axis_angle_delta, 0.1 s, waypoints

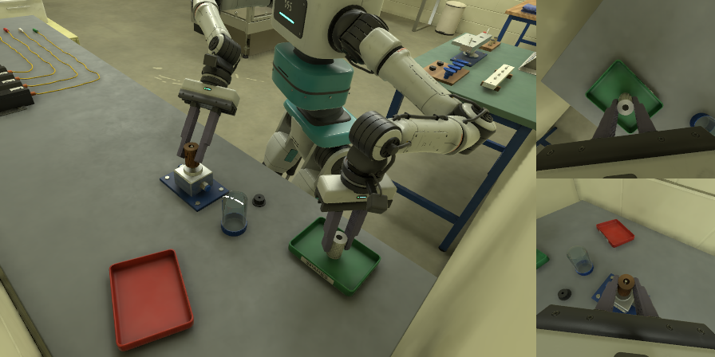R 489 297 952, 46 56 -69, 77 -64 0, 32. L 254 584 894, 0 0 -100, 98 -19 0, 32. Base. Camera 589 918 1417, -33 -69 -64, -93 36 10

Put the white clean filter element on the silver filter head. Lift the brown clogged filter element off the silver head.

right position: 0.0 -0.1 3.2; rotation: -0.92 -0.27 0.28 0.1; gripper: 2.8
left position: 0.7 -0.8 4.2; rotation: -0.62 0.61 0.49 0.2; gripper: 2.8
base: -0.1 0.0 0.0
